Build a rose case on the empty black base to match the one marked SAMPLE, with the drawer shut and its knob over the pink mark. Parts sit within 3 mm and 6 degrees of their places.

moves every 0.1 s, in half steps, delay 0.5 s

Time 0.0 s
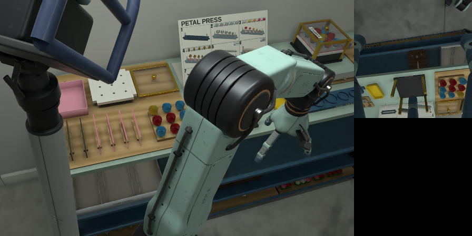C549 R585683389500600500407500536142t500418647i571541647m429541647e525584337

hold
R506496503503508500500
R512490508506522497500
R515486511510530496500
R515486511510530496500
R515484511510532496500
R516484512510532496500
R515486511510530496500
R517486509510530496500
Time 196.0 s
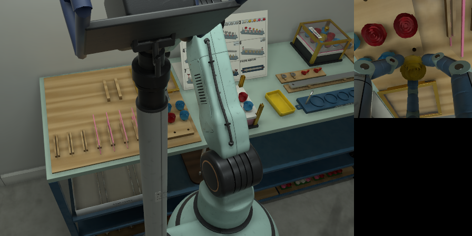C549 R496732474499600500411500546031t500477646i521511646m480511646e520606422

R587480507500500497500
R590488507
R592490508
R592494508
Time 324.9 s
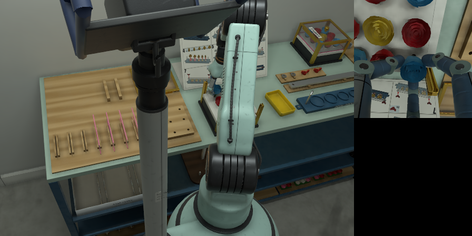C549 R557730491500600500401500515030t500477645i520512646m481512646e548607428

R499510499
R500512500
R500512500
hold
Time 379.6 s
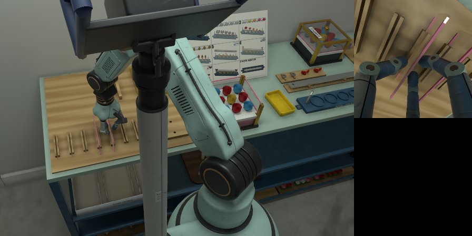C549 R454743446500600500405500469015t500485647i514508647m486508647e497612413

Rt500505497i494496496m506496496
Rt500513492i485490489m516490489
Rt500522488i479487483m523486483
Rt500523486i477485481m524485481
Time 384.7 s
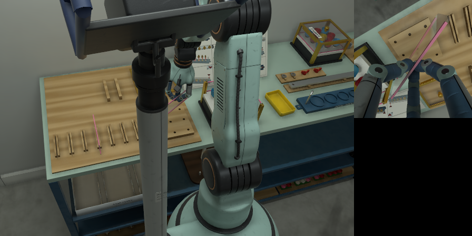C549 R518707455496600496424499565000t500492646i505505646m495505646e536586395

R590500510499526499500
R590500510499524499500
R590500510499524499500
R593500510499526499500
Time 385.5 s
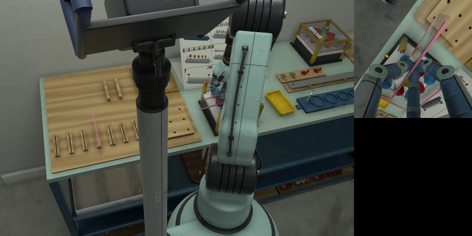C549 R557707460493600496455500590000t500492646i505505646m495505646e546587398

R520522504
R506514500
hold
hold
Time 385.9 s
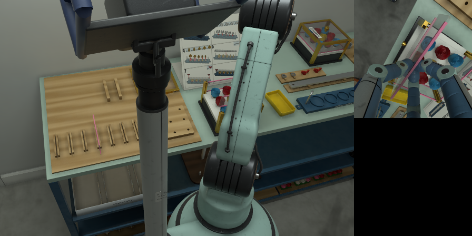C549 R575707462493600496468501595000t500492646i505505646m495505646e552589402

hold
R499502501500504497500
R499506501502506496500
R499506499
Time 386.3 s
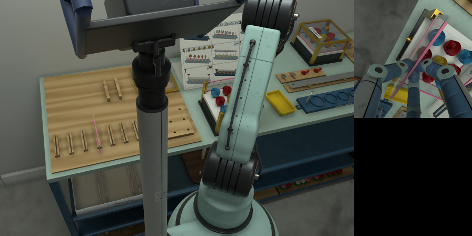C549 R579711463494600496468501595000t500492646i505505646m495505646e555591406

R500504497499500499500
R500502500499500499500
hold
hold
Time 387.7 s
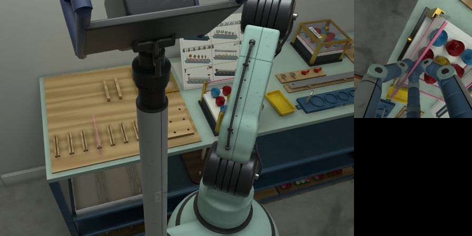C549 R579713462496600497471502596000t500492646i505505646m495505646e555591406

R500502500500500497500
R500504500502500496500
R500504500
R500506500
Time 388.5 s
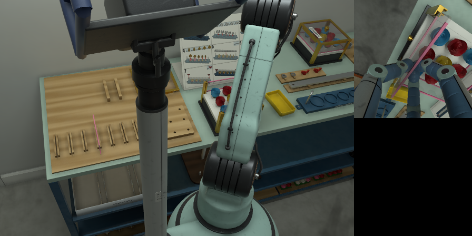C549 R580714463498600497471502596000t500492646i505504646m495505646e555592407

hold
R501502499500500497500
R501506499502498496500
R499508499504498496500
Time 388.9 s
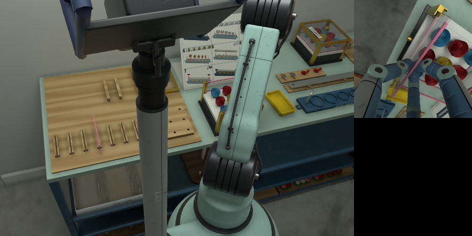C549 R579716463498600497471502596000t500492646i505505646m495505646e555592408

R499512499503500494500
R500510500
R500506500
hold
hold
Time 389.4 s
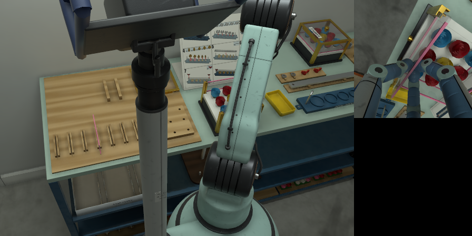C549 R579717463500600498470502595000t500492646i505505646m495505646e555592408

hold
R503504500
R501510501
R501512501501500499500
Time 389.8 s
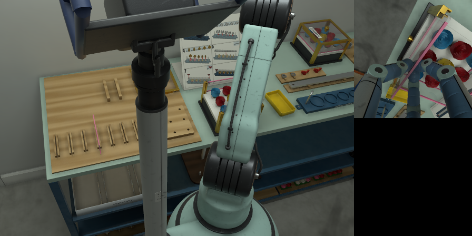C549 R579718463502600499470501596000t500492646i505504646m495505646e554592408

R501512501
R501512499
R501514499
R500514500499500499500
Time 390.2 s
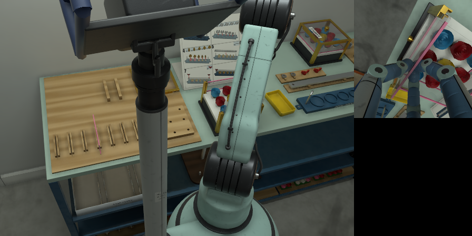C549 R579719462502600499470501596000t500492646i505505646m495505646e555593408

R500512500
R501512501
R500512500501500499500
R500512500
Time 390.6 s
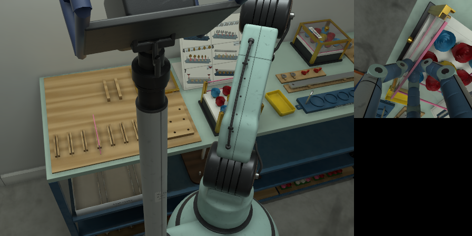C549 R579721462502600500470501596000t500492646i505505646m495505646e555593410

R500512500
R501512499
R501510499
R500508500
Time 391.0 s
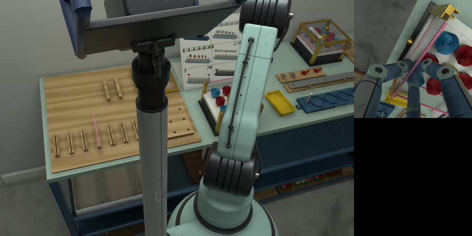C549 R579724463503600499471501596000t500492646i505505646m495505646e555595412

R500508500
R501508499
R501506499
R500500500
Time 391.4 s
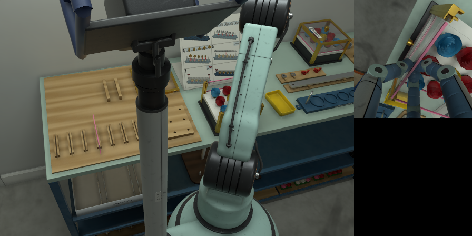C549 R579727462503600500471501596000t500492646i505505646m495505646e556596413

hold
hold
hold
hold
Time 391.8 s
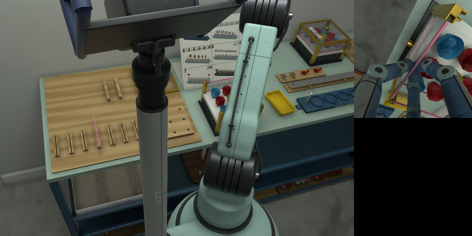C549 R579728462503600500471501596000t500492646i505505646m495505646e556596414

hold
Rt500520488i478486482m522486482
Rt500510495i489493493m511493493
Rt500499500i500500501m500500501
R503500500t500498500i502501500m498501500
Rt500496499i503502499m497502499
Ri503501499m497501499
R500500500t500498500
hold
Rt500499500i502500500m498501500
Rt500494500i507503500m493503500
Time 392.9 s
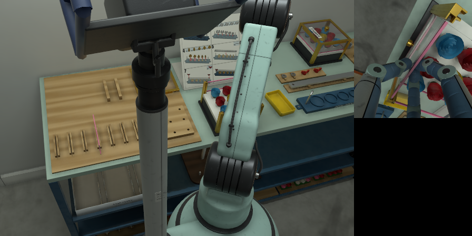C549 R579728463503600500470501596005t500489647i508507646m493507646e556596414

R499500501t500496500i504501500m495501500
R500498503t500494500i506503501m493502501
R500496503t500497500
R500490500
R500482500
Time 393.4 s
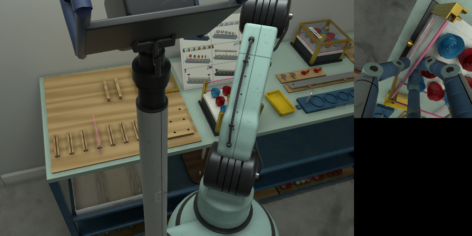C549 R579728463503600500470501596010t500486646i510507646m490508646e556596414

R500470500i501500500
R500460500
R499468501
R500486500
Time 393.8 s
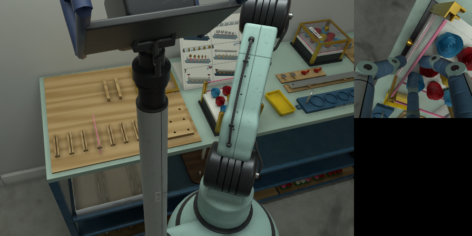C549 R579727463503600500470501596023t500480646i516510647m483510646e556596414

hold
hold
R497498500
R489490499
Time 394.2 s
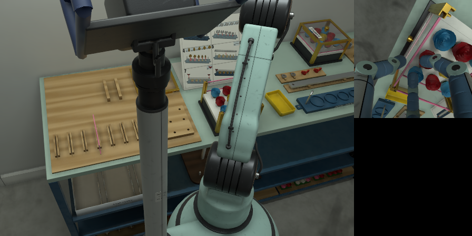C549 R579720463503600500470501596024t500480646i517510647m483510646e554593409

R475480499
R458478495500496500500
R444478492500490500500
R434486490500480500500
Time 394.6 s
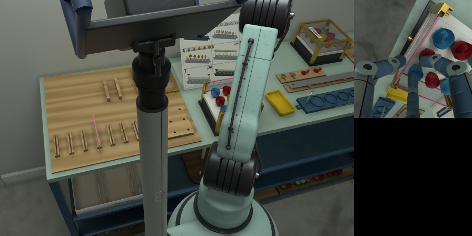C549 R579719463503600500470501596025t500480646i517510647m483510646e554593409

R428494490499470501500
R428500490499466501500
R431500490499466501500
R432500491499464501500
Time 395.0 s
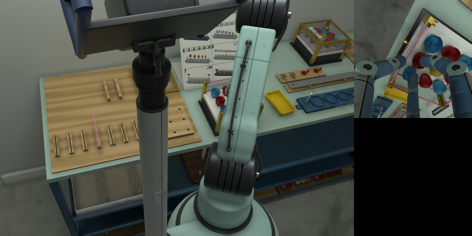C549 R572716462504600500468501595025t500480646i517510647m483510646e551591406

R434500490500464503500
R438500491500466503500
R438500491499466501500
R438502491499464501500
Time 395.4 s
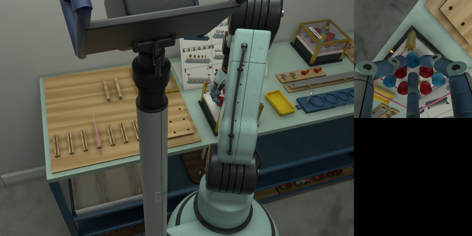C549 R557714460504600500449502586025t500480646i517510647m483510646e546588401

R438504491499466501500
R438502491500466503500
R439500493500466503500
R438500491499466501500
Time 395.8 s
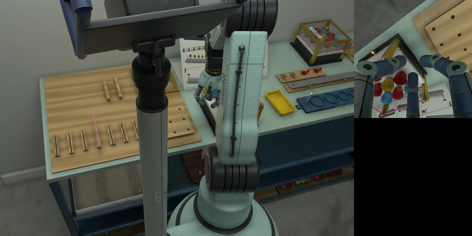C549 R543714458503600501428502569025t500480646i517510647m483510646e542587399

R438500491499466501500
R438500491499466501500
R438500491499466501500
R434500490500464503500
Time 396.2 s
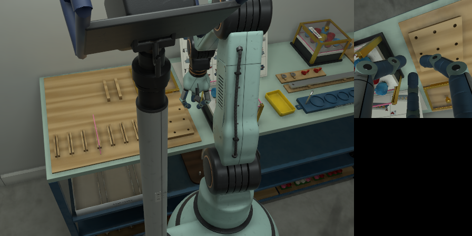C549 R528715455502600501411502545025t500480646i517510647m483510646e537587398

R434502490500464503500
R431500490499466501500
R428500490499466501500
R427502488500466503500
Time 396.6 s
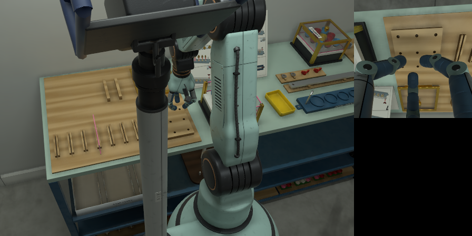C549 R516715453502600501403502524025t500480646i517510647m483510646e534588398

R426502487499466501500
R421500491499470501500
R414502492500474503500
R407510490500484503500
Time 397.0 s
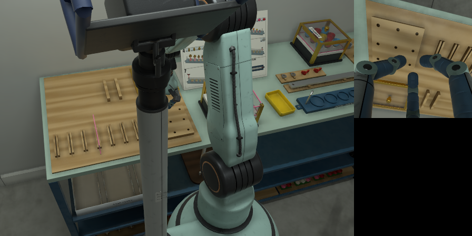C549 R499715451501600501400501494025t500480646i517510647m483510646e529589398

R404516487499496501500
R401524487
R406528486
R409534486
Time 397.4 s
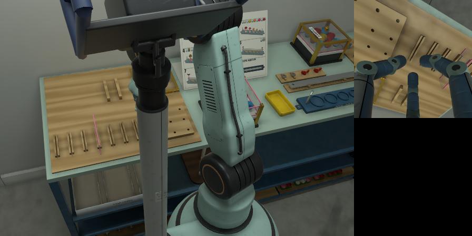C549 R484715448501600500404501474025t500480646i517510647m483510646e523591400

R414540489
R430550491
R447554492
R465546494
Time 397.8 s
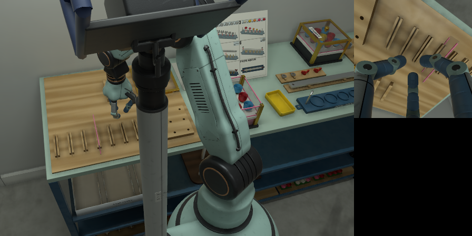C549 R461720445501600500405501469025t500480646i517510647m483510646e509598404

R479534498
R492518500
hold
hold
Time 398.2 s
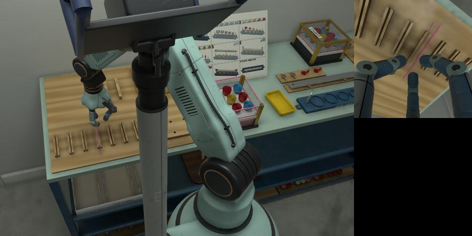C549 R446728442501600500405501469025t500480646i517510647m483510646e499605406

hold
R501512499
R503524500
R501530501501500501500
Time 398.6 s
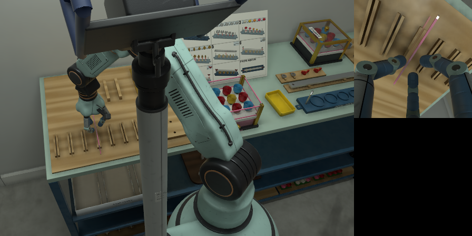C549 R442735442500600500405500470025t500480646i517510647m483510646e494611408

R501530501t500501500i499499500m501499500
R501524501m501500500
R500514500
R500510500
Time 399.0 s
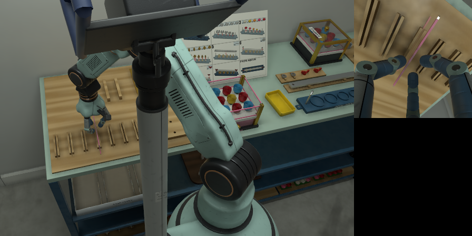C549 R443737442500600500405500470025t500480646i517510647m483510646e493612409

R500510500
hold
R500502500
hold
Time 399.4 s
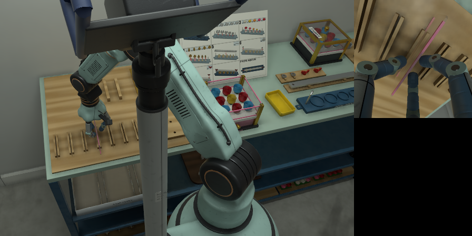C549 R443742442500600500405500470023t500480646i517510647m483510646e492614410

hold
Rt500504500i496498500m504497500
R499500501
Rt500504500i495498500m504497500
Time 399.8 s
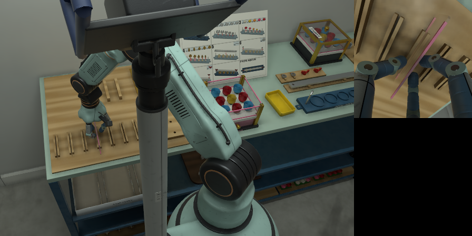C549 R443743442500600500405500470023t500481646i517509647m483510646e491615411

Rt500504500i495497500m504497500
Rt500504500i495497500m504498500
Rt500504500i495497500m505498500
Rt500504500i495497500m505498500
Rt500499500i495497500m505497500
Rt500499500i495497499m503498500
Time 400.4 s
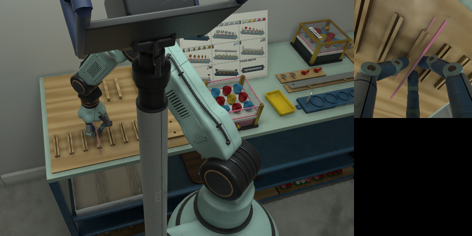C549 R442743442500600500405500470014t500485646i512507647m487507647e491616411

Rt500509496i490493493m509494494
Rt500518491i481489484m519489485
Rt500523486i474485477m525486478
Ri475485479
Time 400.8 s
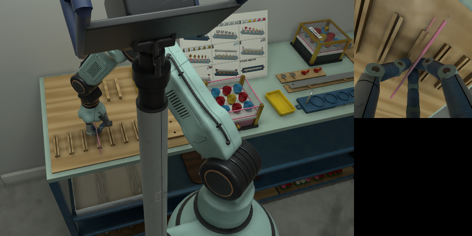C549 R442743442499600500405500470005t500488647i508505647m492506647e491616411

Rt500521487m524486480
Rt500520488
R500498500
R500496500
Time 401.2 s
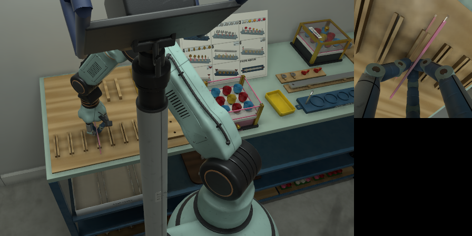C549 R442743442500600500405500470000t500490646i505503646m494504646e491616411

R500494500
R500494500
R500492500
R500490500
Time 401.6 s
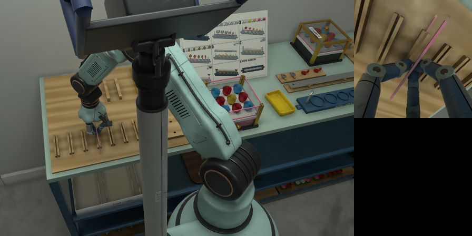C549 R442743442499600500405500470000t500490646i505504646m495504646e491616411

R500488500
R500488500
R500488500
R500488500
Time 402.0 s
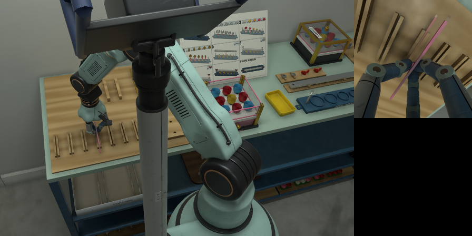C549 R442742442499600500405500470000t500490646i505504646m495504646e492615410

hold
hold
hold
R500486500
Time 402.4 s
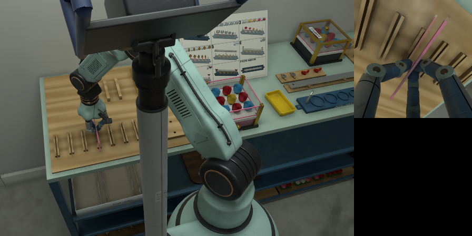C549 R442740442500600500405500470000t500490646i505503646m495504646e492614410

R501470501
R504450502
R508438503
R525430507499500499500
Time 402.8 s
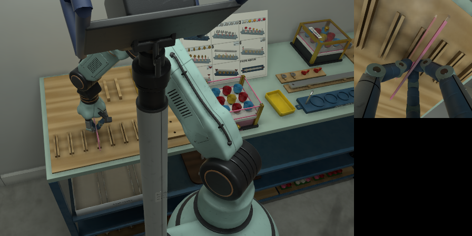C549 R442739442499600500405500470000t500490646i505503646m495504646e493613409

R543430512
R561438520
R573452523499500499500
R580464525496500498500
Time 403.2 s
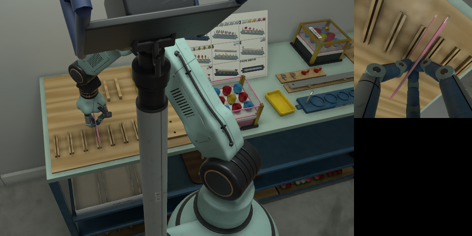C549 R443729443499600501405499470000t500490646i505503646m495504646e497607407

R582472525
R478508493501500499500t500500502i499501501m502500501
R441520483503500500500
R466512490t500502502m502500501
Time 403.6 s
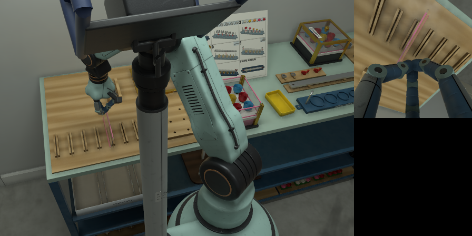C549 R454717446500600500405500470000t500494644i505501645m495502645e505600404

Rt500504498i493497496m507497496
Rt500512493i482490489m517491489
R500504500t500514491i480489486m519489486
R500510500500500497500t500507495i488494492m511494492
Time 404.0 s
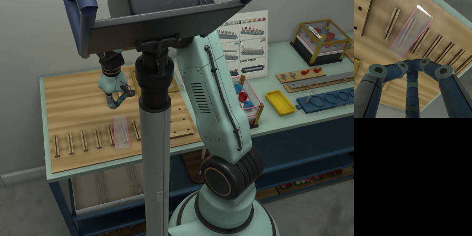C549 R458714447500600499405499469000t500493646i506502647m494503646e511597403

R506516500502500496500t500497499i500501497m500501497
R510526502503500494500t500483500i517511500m483510500
R513538502503500492500t500492501i507505500m493505500
R513546502502500490500t500484501i515509501m485509501
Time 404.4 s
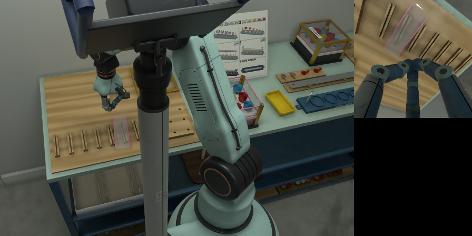C549 R457715447500600500405499470000t500494646i505502647m494503647e509598403

R510548502503500489500t500493501i506504501m494504501
R510552502505500490500t500483500i515509500m485509500
R507554502505500490500t500494500i506503500m494503500
R501552501t500486500i514508500m487508500
